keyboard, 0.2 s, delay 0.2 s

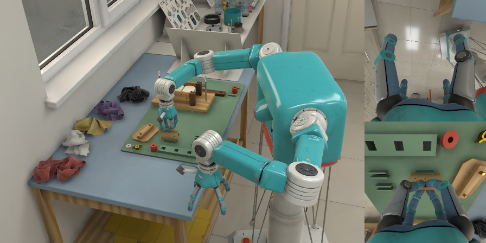R -126 1145 1607, 0 100 0, -44 0 90, 8, tips 0 -10 123, 11 0 123, 0 12 123, -12 0 123. L 28 1007 1024, 0 100 0, -54 0 84, 126, tips 0 73 123, 73 0 123, 0 -73 123, -73 0 123. Base. Camera 1224, -3 57 82, 100 6 0

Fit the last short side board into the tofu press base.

R> r20 s1 x8
